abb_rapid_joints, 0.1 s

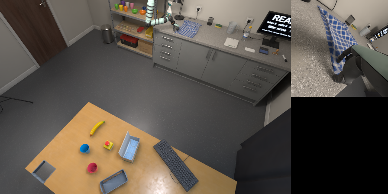R joints -34 -16 122 0 -68 -11, 303 220 78, 10 -7 -99, 72 69 3, 24, tips 15 20 125, 23 73 126, 5 44 74, -11 40 67, -27 38 60. Torso joints 401. Base. Camera 1042 -2018 1442, -30 51 -80, 87 50 0
MoveAbsJ [-34.5,-15.7,122.5,-0.5,-67.7,-11.0], vmax, fine, tool0;
g_MoveTo 23.9;
Set_thumb [14.8,19.6,124.6];
Set_index [22.9,73.4,125.7];
Set_middle [5.0,43.6,74.2];
Set_ring [-11.3,40.3,66.5];
Set_little [-27.0,37.5,59.7];
Set_torso [401.3];
Set_base [0.0,0.0,0.0];

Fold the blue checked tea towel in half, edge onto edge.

MoveAbsJ [-34.3,-15.5,122.3,-0.7,-68.2,-10.8], vmax, fine, tool0;
g_MoveTo 24.1;
Set_thumb [14.8,19.4,124.6];
Set_index [22.5,73.7,125.7];
Set_middle [5.0,43.6,74.3];
Set_ring [-11.3,40.3,66.8];
Set_little [-27.0,37.5,59.0];
Set_base [0.2,0.2,0.0];
